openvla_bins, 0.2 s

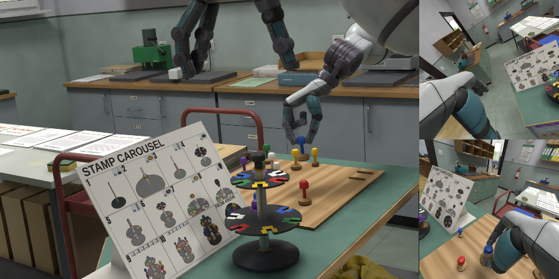R 253 -5 1603, 0 100 -9, -95 3 31, 9, tips 22 38 153, 24 79 155, 9 55 80. L 42 -110 816, 10 96 24, 93 0 -38, 119, tips 21 14 152, 30 -130 154, 6 -130 154. Base. Camera 590, -10 -96 -25

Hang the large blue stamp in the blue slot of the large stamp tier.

120 144 86 132 157 136 0 128 128 128 128 128 128 128 128 128 128 128 128 128 128 128 255 128 128 128 128 128 128 128 128 128 128 128 128
